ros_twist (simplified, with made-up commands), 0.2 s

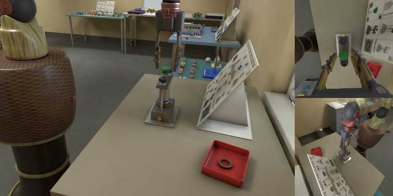R 594 -136 1018, 0 0 -100, 96 -28 0, 52. Base. Camera 495 -913 1263, 4 89 -44, 100 -3 3

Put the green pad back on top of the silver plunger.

twist: {linear: {x: -0.010, y: 0.001, z: 0.128}, angular: {x: 0.00, y: 0.00, z: 0.00}}
gripper: {position: 0.052}
cmd_vel: {linear: {x: 0.000, y: 0.000}, angular: {z: 0.00}}
